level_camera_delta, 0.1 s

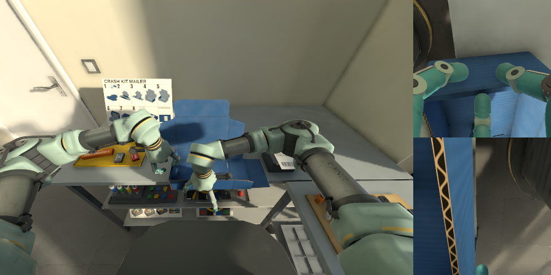R -9 552 282, 2 100 6, -48 6 -87, 142, tips 0 -83 146, 71 41 147, -71 40 147. L -163 469 354, 7 98 19, -50 -12 86, 31, tips 0 25 147, 21 -12 147, -19 -10 144. Base. Head 0 42. Camera 1410, 0 67 74, 100 0 0

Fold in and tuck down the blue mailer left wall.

R502511496491501503492t500520506i500500500m499500500 L497511501499499503505t500500500i500500500m494495507 B500500500
